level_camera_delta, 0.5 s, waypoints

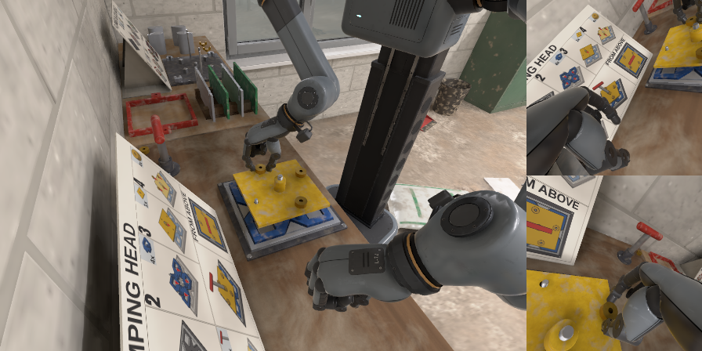R 4 460 558, 0 100 0, -97 0 23, 12, tips 16 27 123, 25 66 125, 6 45 64, -14 43 57. L 115 410 202, 0 100 0, 97 0 -24, 24, tips 17 -19 124, 26 -74 125, 6 -44 75, -13 -41 66. Camera 1324, 2 66 75, 100 -2 0

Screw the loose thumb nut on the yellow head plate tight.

R498500497499381499503t500498500i500501499m500500500r500500500 L500500500500500500501t500500500i500500500m500500500r500500500
